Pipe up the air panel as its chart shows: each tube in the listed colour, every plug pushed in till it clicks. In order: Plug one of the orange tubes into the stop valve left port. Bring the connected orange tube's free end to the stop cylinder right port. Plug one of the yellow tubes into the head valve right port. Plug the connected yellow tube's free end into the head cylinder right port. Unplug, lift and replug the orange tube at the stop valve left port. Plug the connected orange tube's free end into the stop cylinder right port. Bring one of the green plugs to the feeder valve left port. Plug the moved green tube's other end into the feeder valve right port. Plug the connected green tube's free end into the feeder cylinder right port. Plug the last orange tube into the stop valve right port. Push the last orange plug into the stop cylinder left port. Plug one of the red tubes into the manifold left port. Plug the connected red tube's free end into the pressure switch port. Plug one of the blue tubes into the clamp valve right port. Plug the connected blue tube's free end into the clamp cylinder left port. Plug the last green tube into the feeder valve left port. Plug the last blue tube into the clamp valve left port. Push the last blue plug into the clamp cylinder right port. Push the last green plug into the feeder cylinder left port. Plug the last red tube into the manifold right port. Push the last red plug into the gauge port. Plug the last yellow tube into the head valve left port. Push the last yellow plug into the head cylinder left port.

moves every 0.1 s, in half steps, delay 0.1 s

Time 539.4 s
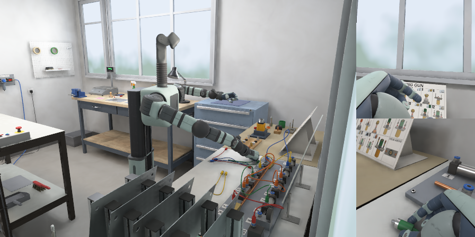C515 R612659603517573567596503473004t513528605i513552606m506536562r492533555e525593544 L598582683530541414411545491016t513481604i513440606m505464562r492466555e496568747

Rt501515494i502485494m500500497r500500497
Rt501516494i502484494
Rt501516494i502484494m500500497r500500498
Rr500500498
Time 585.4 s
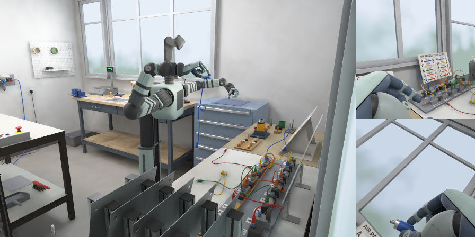C515 R533528544578562498561422485003t512528604i513550605m505538552r492536546e440570550 L600582719456556429437537568016t513481604i513440606m505464562r492466555e537567785

hold
hold
hold
hold
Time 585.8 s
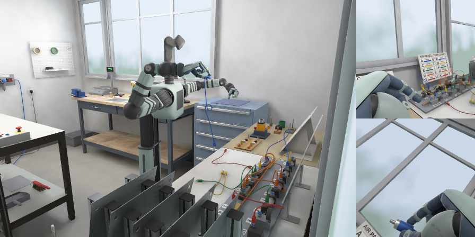C515 R533528544578562498561422485003t512528604i513550605m505538552r492536546e440570550 L600582719456556429437537568016t513481604i513440606m505464562r492466555e537567785

hold
hold
Rt499510497
hold
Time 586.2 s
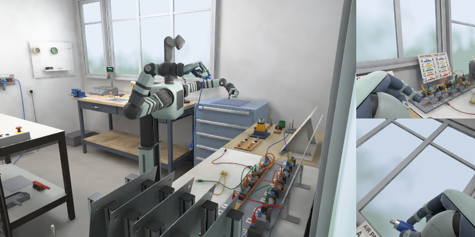C515 R533528544578562498561422485003t512528604i513550605m505538552r492536546e440570550 L600582719456556429437537568016t513481604i513440606m505464562r492466555e537567785

hold
hold
R520518530490498507500
R543538558482498514500
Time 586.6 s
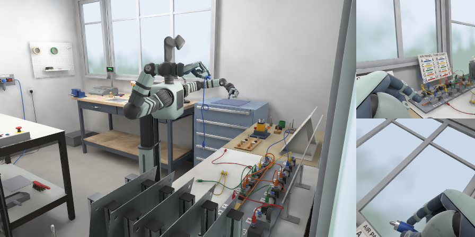C515 R533528544578562498561422485003t511528604i513549605m505538552r492536546e440570550 L600582719456556429437537568016t513481604i513440606m505464562r492466555e537567785

R555550572479498517500
R557554577477498517500t502512496i502488496
R561558572475498519500t502514495i502486494
R564562564475496519500t502517494i503484493
